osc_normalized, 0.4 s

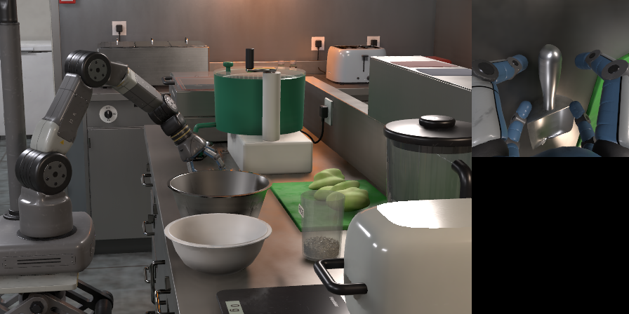R 460 207 911, 59 -8 -81, 53 -71 46, 71, tips 0 -41 123, 43 0 123, 0 44 123, -43 0 123. Camera 212 -1912 1456, 14 96 -23, 99 -15 0

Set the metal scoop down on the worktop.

[-0.047, 0.006, 0.062, 0.000, 0.000, 0.000, -0.22, 0.000, -0.014, 0.002, 0.000, 0.000, 0.000, 0.000, 0.000, 0.000, 0.000, 0.000, 0.000]
